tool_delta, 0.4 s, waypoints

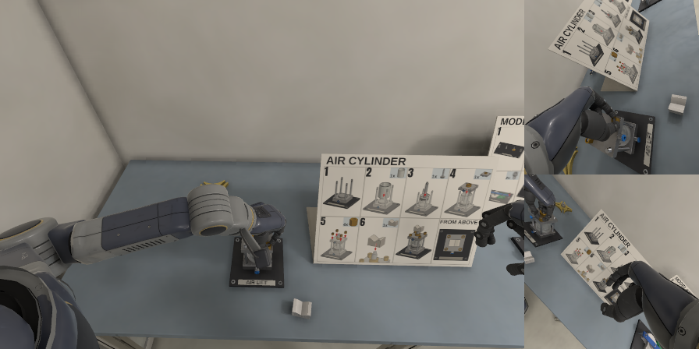R 378 377 200, 0 100 0, -26 0 97, 34, tips 15 22 125, 23 71 125, 6 71 125, -10 41 66, -21 39 60. L 14 540 309, 0 100 0, -78 0 -62, 0, tips 16 -36 124, 16 -58 125, 7 -44 65, -9 -41 58, -21 -41 52. Base. Head 15 45. Camera 667, 0 71 70, 100 0 0

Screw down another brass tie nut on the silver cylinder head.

R500500500500500500499t500500500i500500500r500500499l500500500 L500500500500500512500t504465482i507532482m500500498r499499498l500500499 B500500500 E500499
